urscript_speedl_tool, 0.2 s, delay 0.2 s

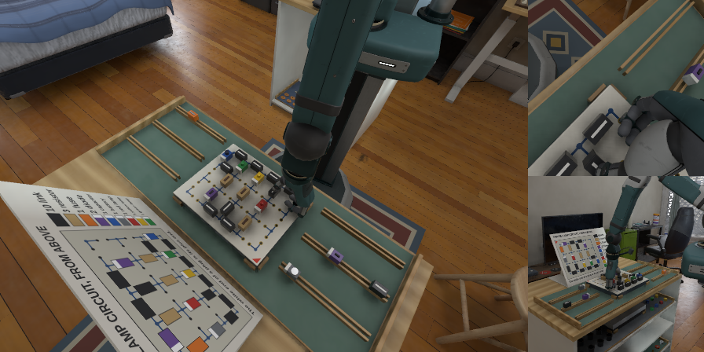R 70 536 316, -48 80 37, 63 60 -49, 25, tips 14 33 125, 22 71 99, 5 74 105. Base. Camera 599, 4 83 56, 100 -5 0

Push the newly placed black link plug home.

speedl(in_tool([0.001, 0.004, 0.000, 0.00, 0.00, 0.00]), a=5)
rq_move(239)
set_thumb([0.003, 0.008, -0.001])
set_index([0.000, 0.000, 0.000])
set_middle([0.000, 0.000, 0.000])
set_base([0.000, 0.000, 0.00])
